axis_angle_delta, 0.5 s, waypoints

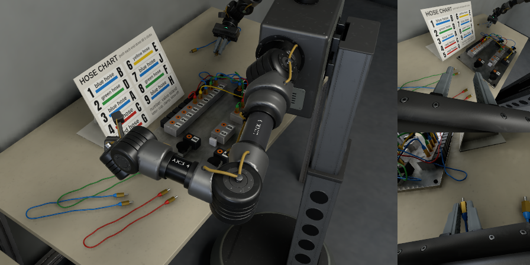R 455 -486 41, 8 84 -53, 100 -10 0, 13. L 386 435 329, 30 -81 -50, -94 -34 0, 40. Base. Camera -114 1291 1232, 26 -70 -67, -93 -36 1

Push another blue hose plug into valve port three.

right position: 0.2 8.5 10.4; rotation: -0.53 0.20 -0.82 30.6; gripper: 0.0
left position: -0.1 0.1 0.0
base: 0.0 0.0 0.0
